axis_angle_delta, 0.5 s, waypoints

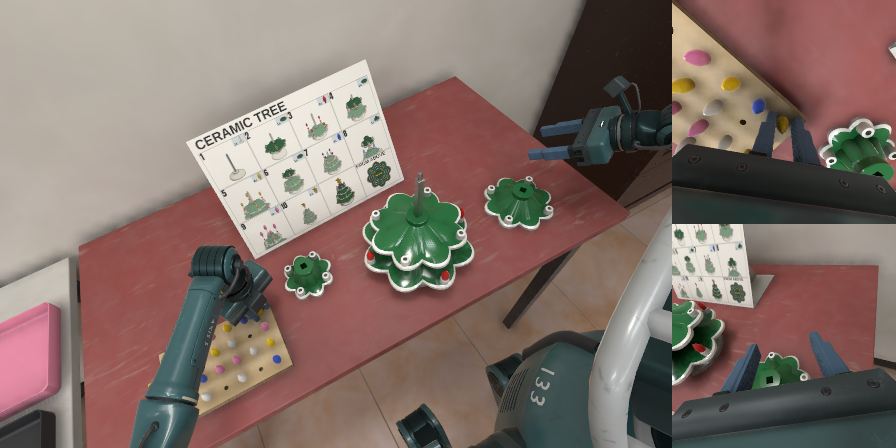R 470 -312 949, 74 42 -53, 49 -87 0, 65. L 484 354 830, 0 0 -100, 50 -87 0, 21. Base. Camera 128 231 1518, 56 -13 -82, -43 -89 -15

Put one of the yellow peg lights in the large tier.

right position: 0.0 0.0 0.0
left position: 0.0 -0.1 0.0; rotation: 0.65 0.33 0.68 0.1; gripper: 1.1
